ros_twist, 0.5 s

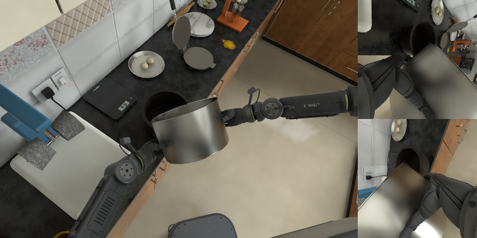R 503 60 271, -17 98 -10, 51 0 -86, 81, tips 12 -31 89, 17 110 89, 3 112 90, -11 111 88, -26 105 71. L 464 225 253, 25 -96 8, -50 -6 86, 81, tips 13 31 89, 18 -110 90, 3 -111 90, -10 -112 88, -26 -105 70. Camera 200 321 906, 45 -20 -87, -21 -97 11

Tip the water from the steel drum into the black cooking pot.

right_twist: {linear: {x: 0.000, y: -0.002, z: 0.000}, angular: {x: 0.00, y: 0.00, z: 0.00}}
right_gripper: {position: 0.081}
right_thumb: {thumb_x: 0.000, thumb_y: 0.000, thumb_z: 0.000}
right_index: {index_x: 0.001, index_y: -0.002, index_z: 0.001}
right_middle: {middle_x: 0.000, middle_y: 0.000, middle_z: 0.000}
right_ring: {ring_x: 0.000, ring_y: 0.000, ring_z: 0.000}
right_little: {little_x: 0.000, little_y: 0.000, little_z: 0.000}
left_twist: {linear: {x: 0.000, y: -0.003, z: 0.000}, angular: {x: 0.00, y: 0.00, z: 0.00}}
left_gripper: {position: 0.081}
left_thumb: {thumb_x: 0.000, thumb_y: 0.000, thumb_z: 0.000}
left_index: {index_x: 0.000, index_y: 0.000, index_z: 0.000}
left_middle: {middle_x: 0.000, middle_y: 0.000, middle_z: 0.000}
left_ring: {ring_x: 0.000, ring_y: 0.000, ring_z: 0.000}
left_little: {little_x: 0.000, little_y: 0.000, little_z: 0.000}
